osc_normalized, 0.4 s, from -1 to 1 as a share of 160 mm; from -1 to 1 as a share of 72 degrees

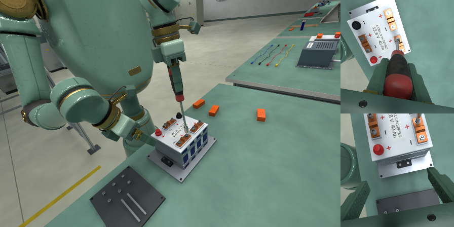R 346 -170 199, 1 50 -86, 100 -1 0, 94. L 399 -38 319, 8 0 -100, 84 -54 7, 29. Base. Camera 680 -335 504, -61 55 -57, 73 66 -15

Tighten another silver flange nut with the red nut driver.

[0.000, 0.000, 0.000, 0.000, 0.000, 0.000, -0.71, 0.015, 0.078, -0.001, -0.052, 0.003, 0.568, 0.64, 0.000, 0.000, 0.000]
